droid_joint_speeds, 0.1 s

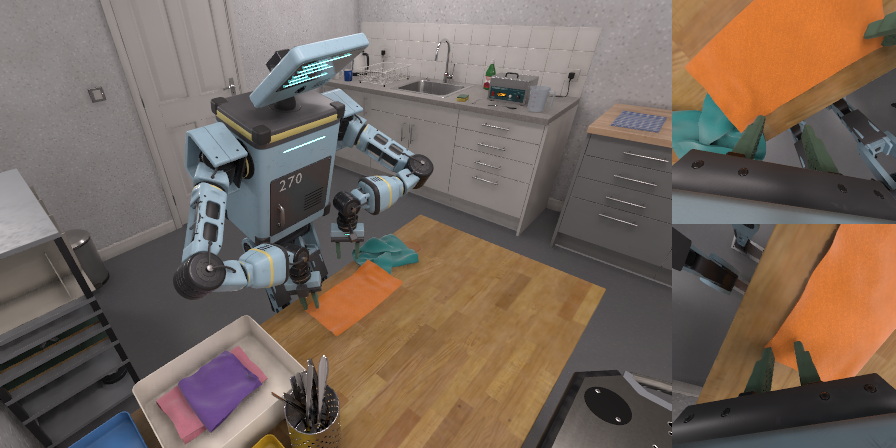R joints 72 43 -112 127 34 -67 -34, 259 -150 771, 13 11 -99, 73 66 17, 29. L joints 77 22 -100 126 59 -88 59, 245 48 857, -1 0 -100, -73 -68 1, 52. Torso joints 493. Base. Camera 957 -693 1651, -60 59 -54, 72 70 -4

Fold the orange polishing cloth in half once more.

[0.01, -0.01, -0.02, 0.00, 0.08, -0.06, -0.02, 0.74, -0.07, -0.06, 0.06, -0.04, -0.05, -0.07, 0.34, 0.50, 0.000, 0.000, 0.000, 0.00]
